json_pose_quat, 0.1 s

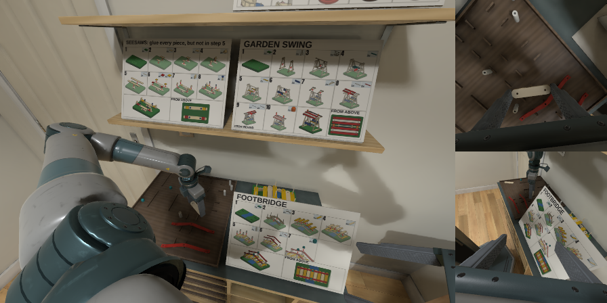R 393 -60 344, -1 71 -71, 100 1 0, 113. L 365 477 86, 4 -1 -100, -10 -99 1, 89. Base. Head 42 36. Camera 119 60 743, 60 54 -59, 67 -74 0
{"right": {"position": [0.393, -0.060, 0.344], "rotation": [0.272, -0.651, -0.655, -0.268], "gripper": 0.113}, "left": {"position": [0.365, 0.477, 0.086], "rotation": [0.004, 0.998, -0.051, 0.019], "gripper": 0.089}, "base": [0.000, 0.000, 0.000], "head": [0.732, 0.629]}

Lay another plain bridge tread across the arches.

{"left": {"position": [0.406, 0.465, 0.088], "rotation": [0.010, 0.987, -0.160, 0.028], "gripper": 0.084}}
